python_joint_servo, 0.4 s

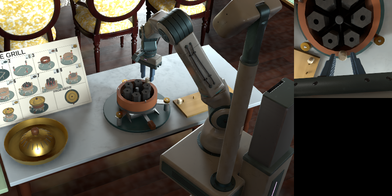R joints -42 29 -58 117 32 51 44, 489 -32 136, 0 0 -100, 98 20 0, 34. Torso joints 481. Base. Camera -562 1066 1259, 53 -56 -63, -71 -71 3
arm.servo_j([-0.737, 0.512, -1.014, 2.039, 0.566, 0.893, 0.776])
arm.gripper.move(0.034)
torso.move(0.481)
base.move(0.000, 0.000, 0.000)

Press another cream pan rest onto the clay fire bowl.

arm.servo_j([-0.823, 0.376, -1.173, 2.134, 0.447, 0.908, 0.834])
arm.gripper.move(0.038)
torso.move(0.480)
